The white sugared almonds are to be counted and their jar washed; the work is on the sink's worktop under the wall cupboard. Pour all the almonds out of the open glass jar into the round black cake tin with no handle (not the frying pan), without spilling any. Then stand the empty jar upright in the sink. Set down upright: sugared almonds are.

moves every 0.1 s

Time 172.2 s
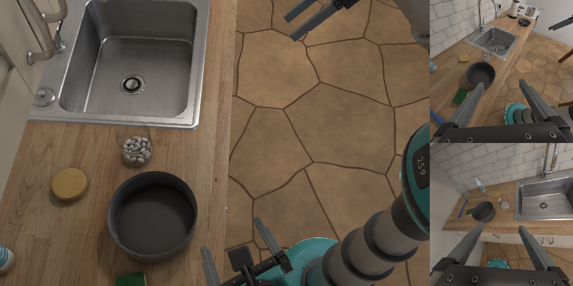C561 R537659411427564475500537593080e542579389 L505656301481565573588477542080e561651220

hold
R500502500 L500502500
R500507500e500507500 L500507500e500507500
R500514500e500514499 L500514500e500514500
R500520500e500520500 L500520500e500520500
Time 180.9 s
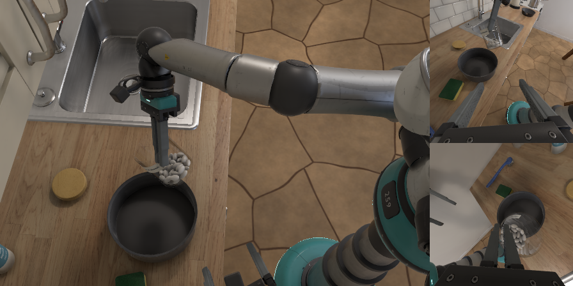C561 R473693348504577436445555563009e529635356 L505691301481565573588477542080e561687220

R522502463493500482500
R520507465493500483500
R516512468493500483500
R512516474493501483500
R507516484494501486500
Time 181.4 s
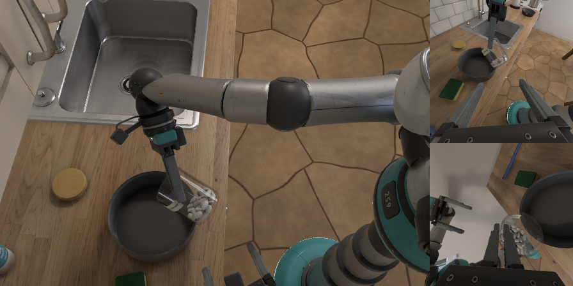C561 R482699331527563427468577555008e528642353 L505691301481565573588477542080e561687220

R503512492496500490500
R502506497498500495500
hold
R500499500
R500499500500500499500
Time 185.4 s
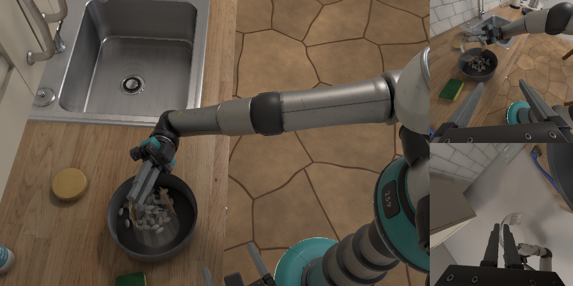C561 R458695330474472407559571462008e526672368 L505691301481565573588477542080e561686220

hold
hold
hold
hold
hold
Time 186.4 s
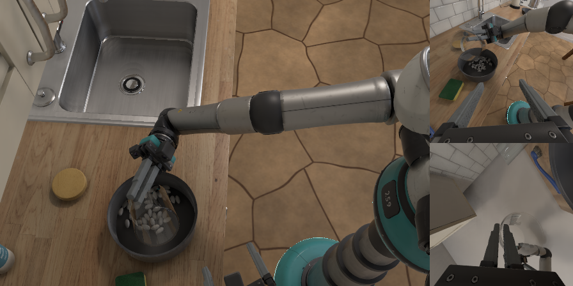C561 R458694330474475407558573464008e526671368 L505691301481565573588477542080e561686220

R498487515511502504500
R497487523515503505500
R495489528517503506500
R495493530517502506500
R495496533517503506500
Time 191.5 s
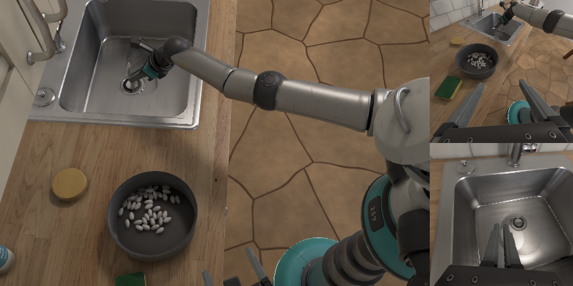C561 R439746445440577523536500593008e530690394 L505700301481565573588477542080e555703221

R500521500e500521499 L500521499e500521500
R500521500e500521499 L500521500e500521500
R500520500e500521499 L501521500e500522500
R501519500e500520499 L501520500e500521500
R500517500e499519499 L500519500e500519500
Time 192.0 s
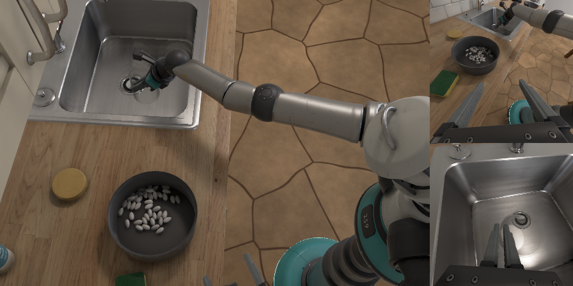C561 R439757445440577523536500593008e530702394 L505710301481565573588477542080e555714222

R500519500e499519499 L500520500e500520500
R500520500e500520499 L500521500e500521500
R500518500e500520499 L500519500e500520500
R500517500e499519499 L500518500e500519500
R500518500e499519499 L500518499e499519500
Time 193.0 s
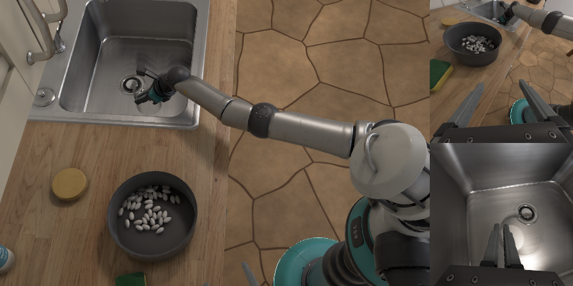C561 R439773445440577523536500593008e529719392 L505727301481565573588477542080e554731222

hold
R500502500500500500534
hold
hold
hold
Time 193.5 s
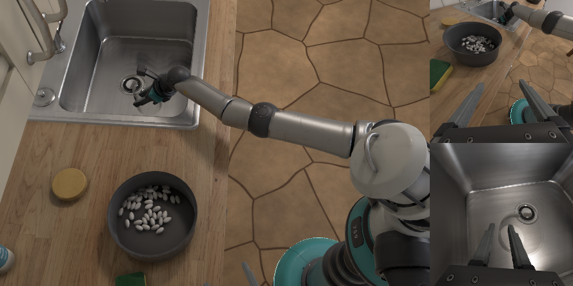C561 R439774445440577523536500593033e529719393 L505727301481565573588477542080e554731222

hold
hold
R500500500
R501497500
R502491499
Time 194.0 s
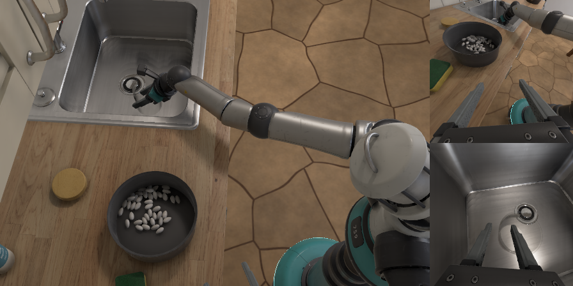C561 R439773445440577523536500593042e529719392 L505727301481565573588477542080e554731222

R504479498
R506468497500500500538
R508459496
R509455496
R510454496
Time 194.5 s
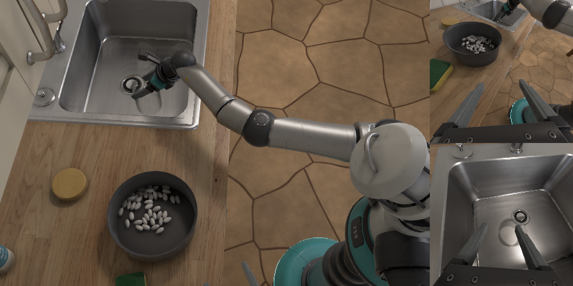C561 R443753444440576523536500593067e526710382 L505727301481565573588477542080e554731222

R510454496
R510456496
R509460497
R507470497
R504482498
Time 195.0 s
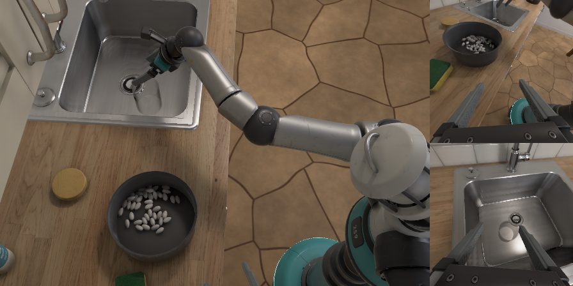C561 R448732442440577523536500593080e525698376 L505727301481565573588477542080e554731222

R502492499
hold
hold
hold
hold
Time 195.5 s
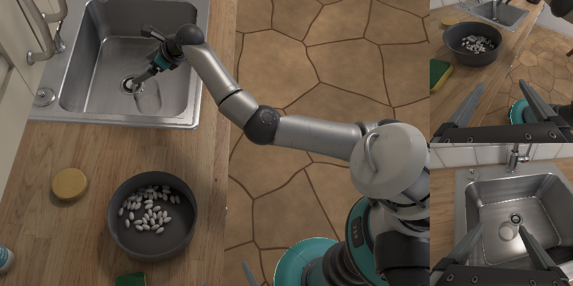C561 R448731442440577523536500593080e526697376 L505727301481565573588477542080e554731222

hold
hold
hold
hold
hold
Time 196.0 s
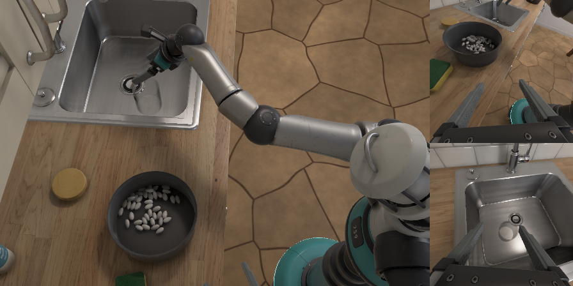C561 R448731442440577523536500593080e526697376 L505727301481565573588477542080e554731222

done
